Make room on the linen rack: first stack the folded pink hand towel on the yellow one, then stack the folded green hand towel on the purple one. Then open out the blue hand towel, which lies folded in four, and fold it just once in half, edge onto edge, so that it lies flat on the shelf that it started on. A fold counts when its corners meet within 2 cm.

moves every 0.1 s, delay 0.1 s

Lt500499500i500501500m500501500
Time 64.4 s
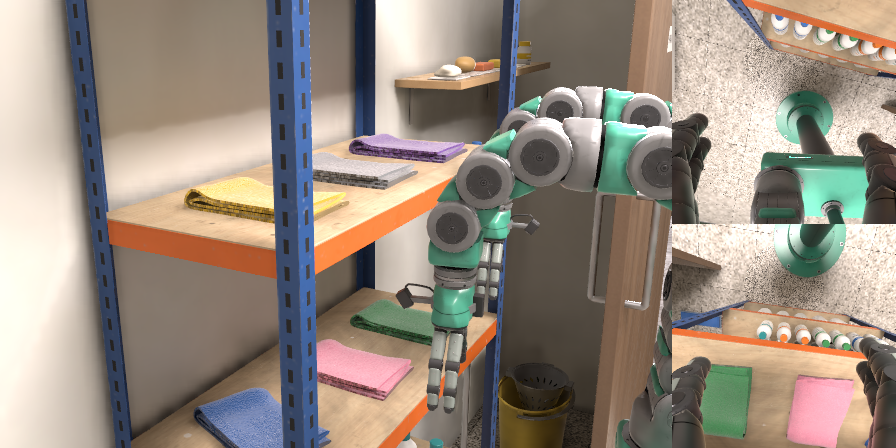C516 R578630587500600500466500406126t500425646i512574647m488574647e637546568 L542630486500600500534500594126t500575645i512426647m488426647e600546467

R499500502500503501500t500506500i500494500m500494500 L500500504501500501500t500494500i500506500m500506500
R499502505499507503500t500512500i500489500m500489500 L500502510501501503500t500488500i500512500m500512500
R499504510498514505500t500511500i500489500m500489500 L499505520502502505500t500489500i500511500m500511500
R498507515497522507500t500509499i500490499m500490499 L499508531504503508500t500491500i500511500m500511500
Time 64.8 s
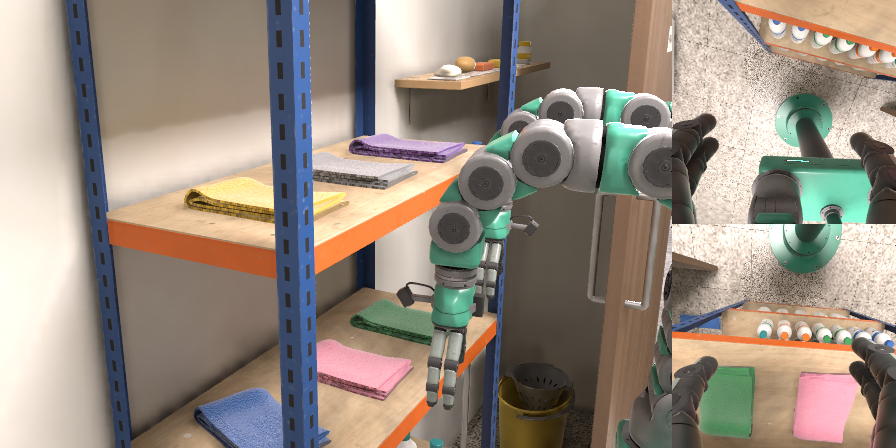C516 R577630588497600499459498409114t500434646i512565647m488565647e637547569 L541630490497600501535500594113t500566646i512435647m488435647e601547468

R497510519496530511500t500507500i500489500m500489500 L499511542506504511500t500493500i500511500m500511500
R496511523496537514500t500506500i500496500m500496500 L500513549507505513500t500494500i500511500m500511500
R496511525495542515500t500506500i500495500m500495500 L499514553507505515500t500494500i500511500m500511500
R496512525495544515500t500499500 L499514554507505515500t500494500i500510500m500510500
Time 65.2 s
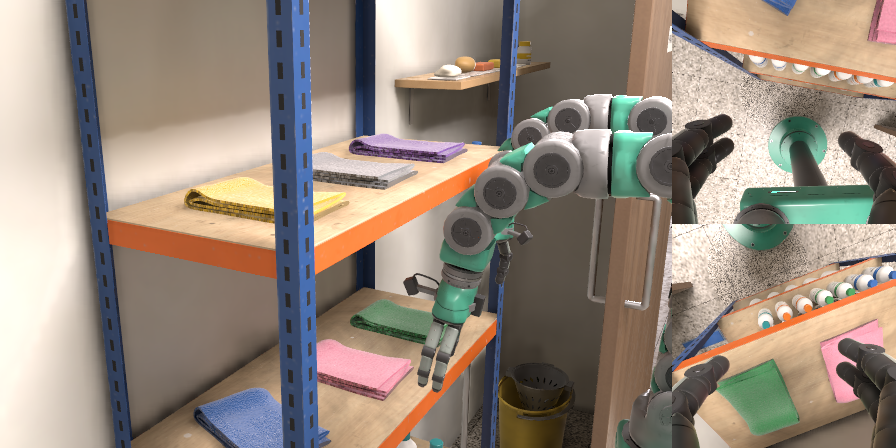C516 R575634597479598498423483439095t500443646i512555647m488555647e643548571 L540635509481598510541499591091t500557646i512448647m488448647e608549475

R496512524495544516500t500511501i500486500m500486500e509508482 L499515554508505515500t500493500i500504500m500504500
R496512524495544516500t500501500i500499500m500499500 L498514554508505515500t500492500i500504500m500504500
R496512525495543515500t500507500i500496500m500496500 L495515552507505514500t500500499i500501500m500501500
R495513524494541515500t500498499i500505500m500505500 L491516551507504513500t500494500i500509499m500509499
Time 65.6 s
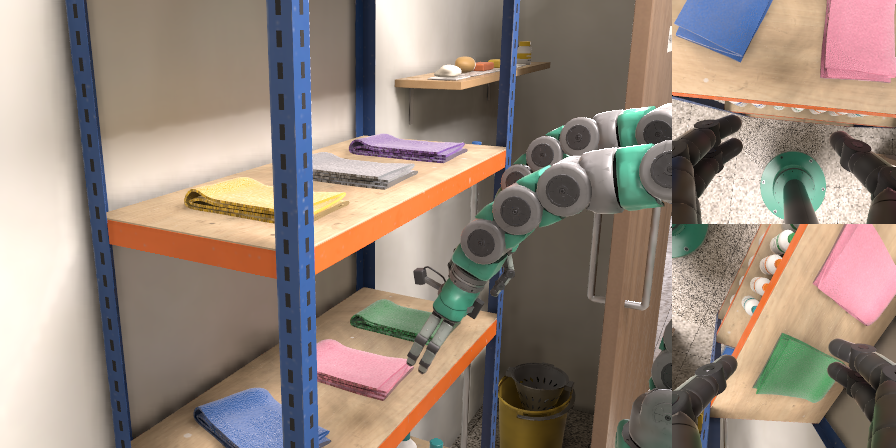C516 R573639608460591511408460500083t500448646i512548647m488548647e646552565 L539641533462590520548500588076t500549646i512455647m488455647e615554486

R492514524493539515500 L487518550506503513500t500500499i500501500m500501500
R488515525490537516500 L482518549505502512500t500495500
R484516526487536517500 L478518547504502511500
R481516527485535519500 L475520546503501511500
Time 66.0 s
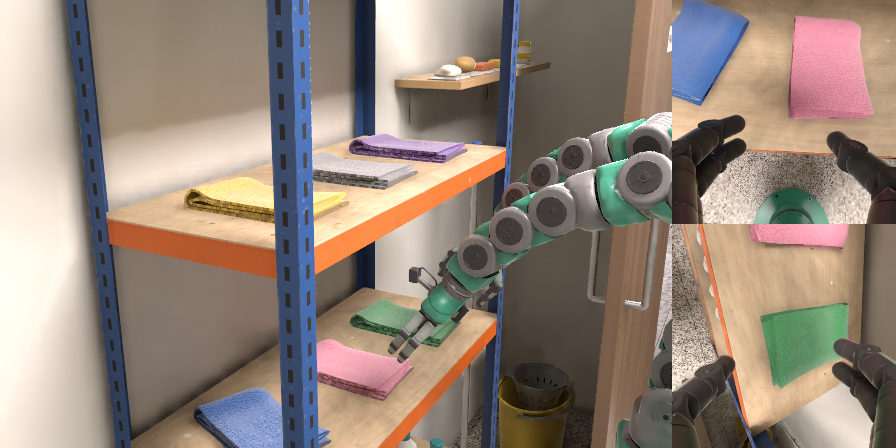C516 R568645620451583524436446554087t500447646i512552647m488552647e642556562 L531648555448581528551503586071t500546645i512458647m488458647e616562502

R479518527483534521500 L475520546504501511500t500499500
R478519526481535522500 L474520547504501511500
R477519526481536523500 L476517543503501510500
R477519526481535523500 L479517537503501508500
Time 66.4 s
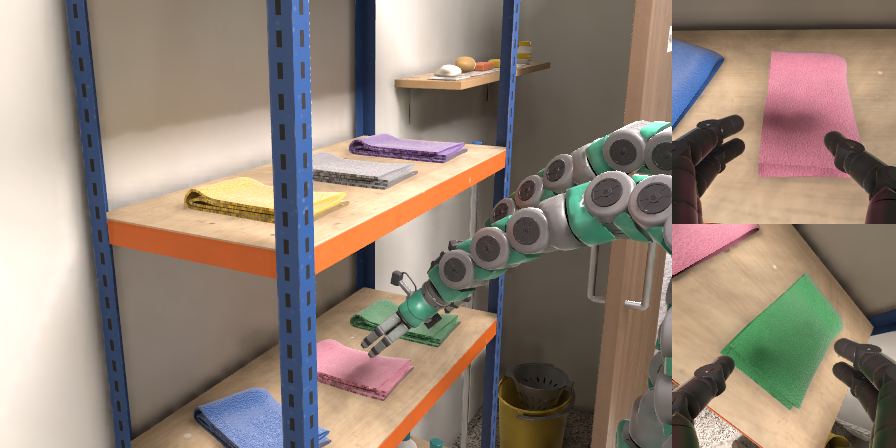C516 R559653632441575531490455589088t500447646i512552647m488552647e637561575 L520656575437571530550508586070t500544646i512457647m488457647e611575521

R479517524483532521500 L484512529503501507500
R482515522486528517500 L489509520502501505500
R486513516489521513500 L494505511
R490509510493515509500 L497502503501500501500
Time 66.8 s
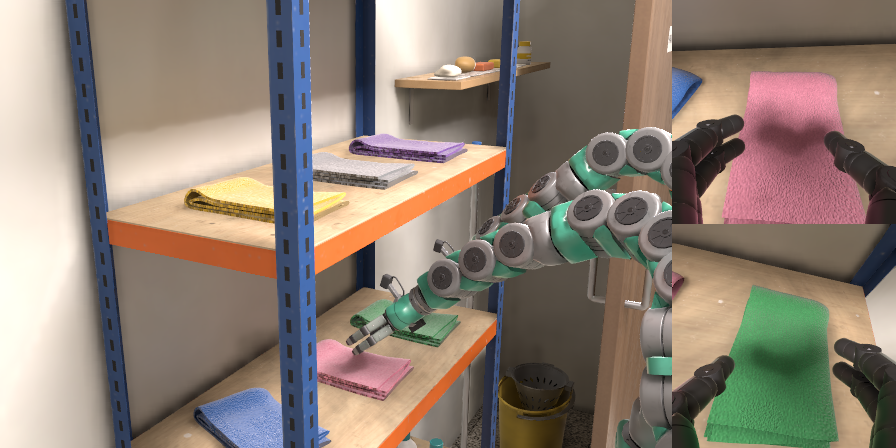C516 R550660642437566541540482590088t500447646i512552647m488552647e635569593 L514661586432565532550510586070t500544646i512457647m488457647e609586533

R494504505497508505500e504512518 L499501500
R498502501499503502500e503507509
Re502503504
hold
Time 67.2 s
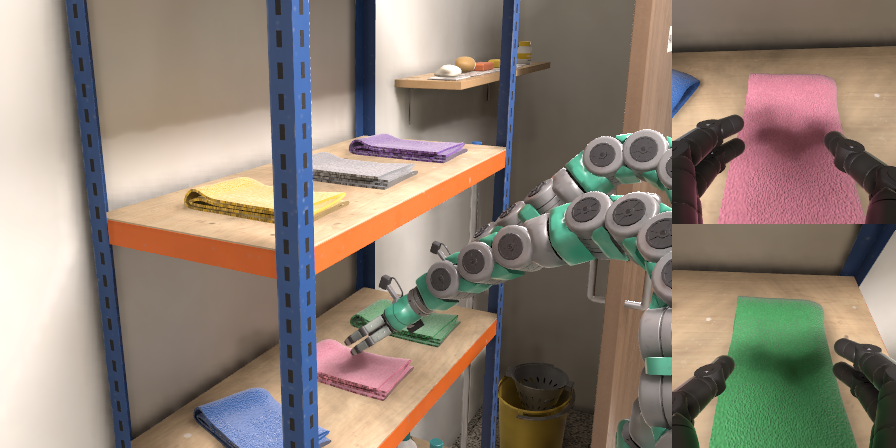C516 R548661645438565544550490586088t500447646i512552647m488552647e636573602 L513661586431565533550510586070t500544646i512457647m488457647e609587534

hold
R499500500
hold
R499500500
hold
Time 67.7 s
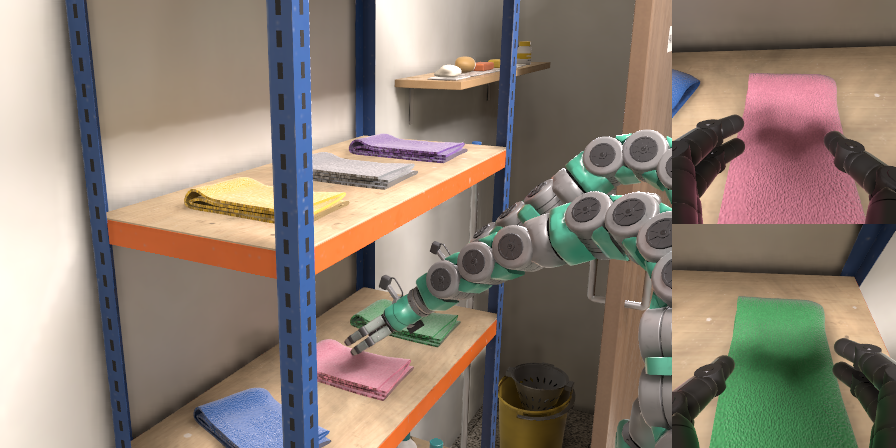C516 R548661645438565544550490586088t500447646i512552647m488552647e636574602 L514661586431565533550510586070t500544646i512457647m488457647e609587534

R499500500
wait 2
L495505503499500499500
L490511507499500498500
L485517511498500497500
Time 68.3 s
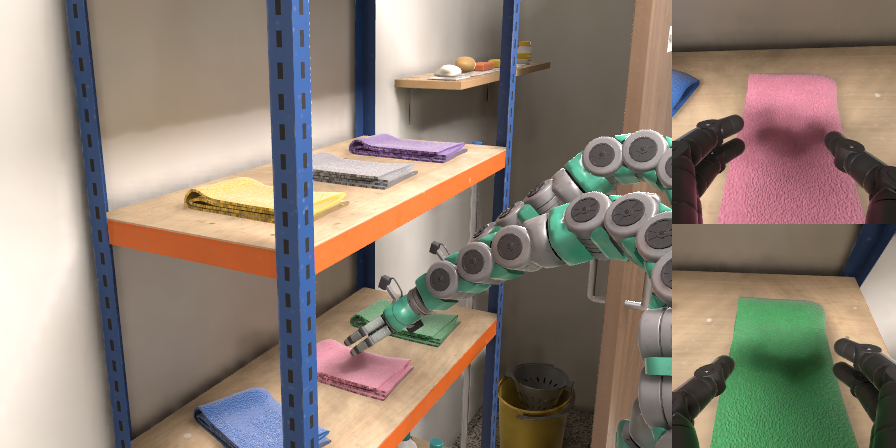C516 R547661645438565544550490586088t500447646i512552647m488552647e636574602 L513662587431565532550510586070t500544646i512457647m488457647e608587534

L483520513498501497500
L486520510498501497500
L493517504
L500512501
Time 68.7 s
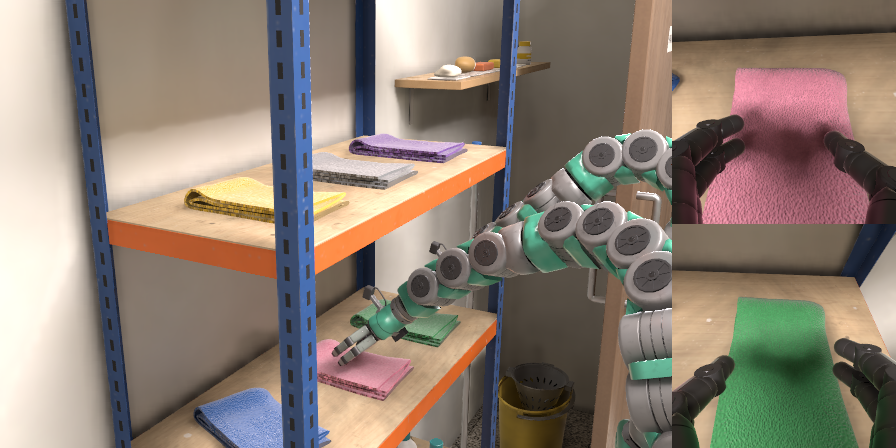C516 R547661645438564544550490586088t500447646i512552647m488552647e636574602 L506670591435569530551511585070t500544646i512457647m488457647e599593539

L505509498500500499500
L515504492499500498500
L525501486499500497500
L530501482498499496500e518484489
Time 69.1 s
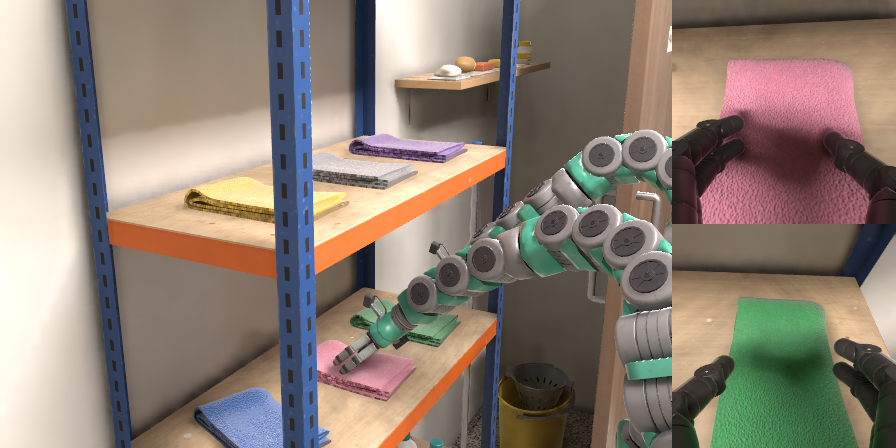C516 R547661645438565544550490586088t500447646i512552647m488552647e636574602 L509674590436571530551511585070t500544645i512457647m488457647e600593539

L531500481497499495500e519484488
L529500482497499495500
L524498485498499496500
L517491491
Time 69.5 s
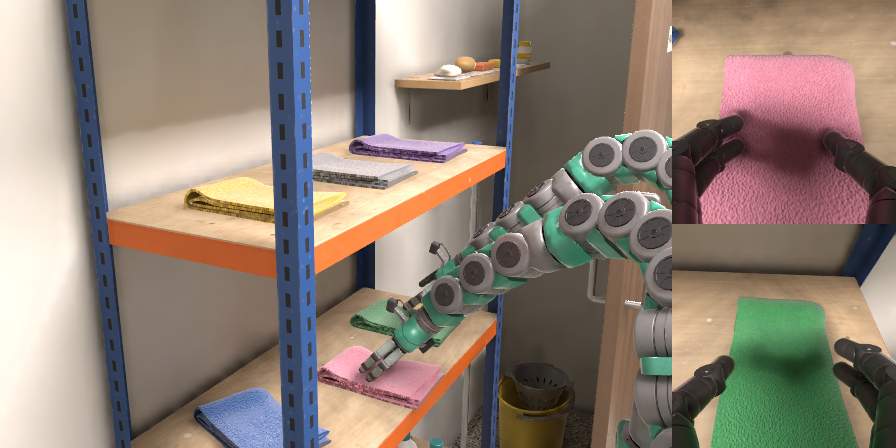C516 R547661645438565544550490586088t500447646i512552647m488552647e636574602 L522674582440575528551509585070t500544645i512457647m488457647e608587534

L511484494498501499500
L511479492494507501500
L515478489489515504500
L519481487484523507500
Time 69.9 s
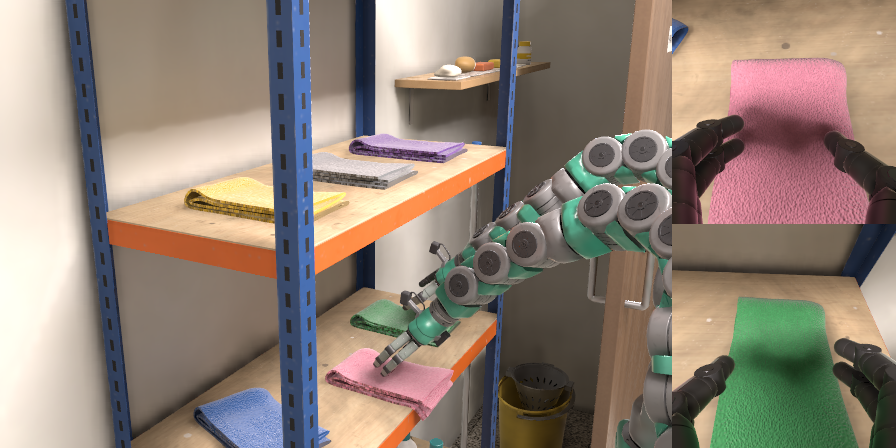C516 R548661645438565544550490586088t500447646i512552647m488552647e636574602 L529668578442577527555513582070t500544645i512457647m488457647e613581528

L522483485481530508500
L524483485480532509500
L524486485479533510500
L523497485478531511500
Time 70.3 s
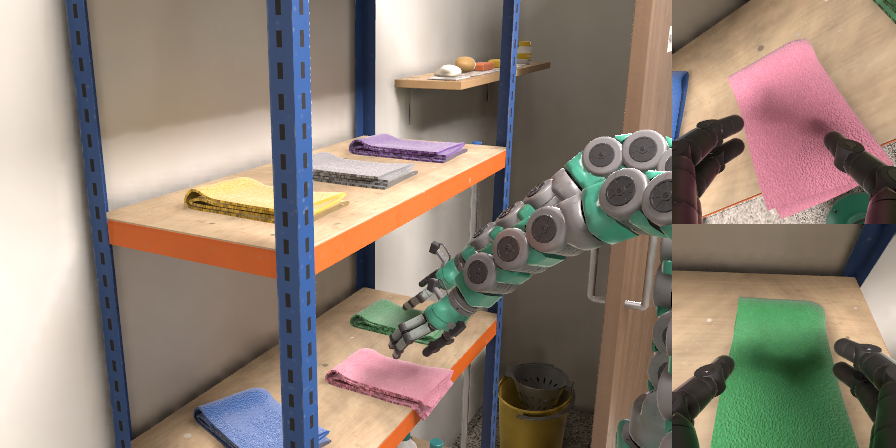C516 R547661645438565544550490586088t500447646i512552647m488552647e636574602 L538660572444577531579538547070t500544645i512457647m488457647e618572516

L523509486479530514500
L523522488480530517500
L522531489481528518500
L518528491485523515500
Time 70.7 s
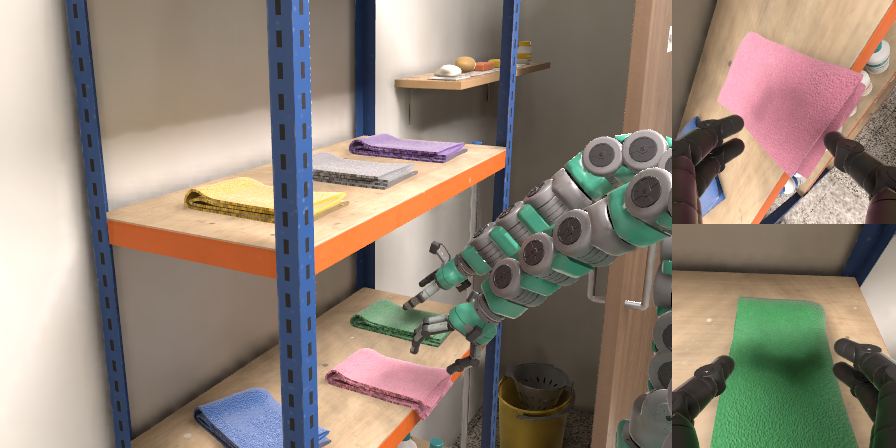C516 R547661645438565544550490586088t500447646i512552647m488552647e636574602 L548663566443575533578563493070t500544645i512457647m488457647e626572510

L513521493490516510500
L507511496494508505500
L502503499
hold
